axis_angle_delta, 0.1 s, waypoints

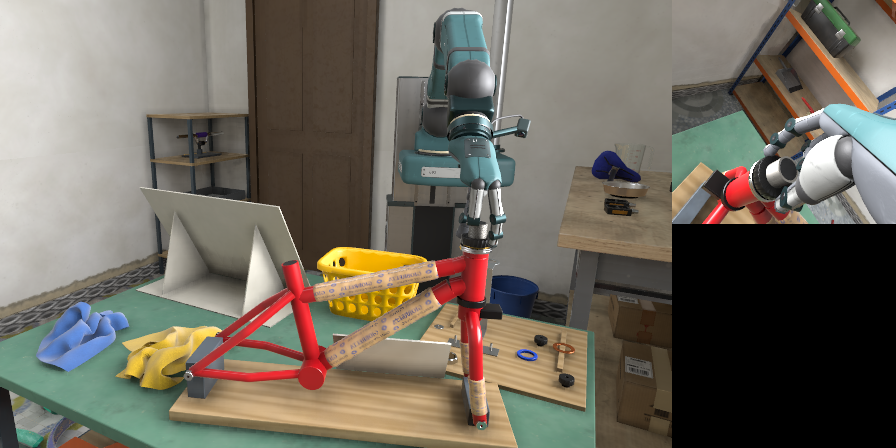R 794 -48 1047, 0 0 -100, 100 -9 0, 12, tips -5 27 125, 34 65 125, 6 44 70. Base. Camera 1470 -212 1234, -97 -6 -26, -6 100 2

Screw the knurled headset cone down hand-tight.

position: 0.0 0.0 0.0; rotation: -0.03 -0.26 -0.97 0.4; gripper: 0.0; thumb: 1.2 1.2 0.0; index: -0.7 -1.2 -0.3; middle: 0.0 0.0 0.0
base: 0.0 0.0 0.0
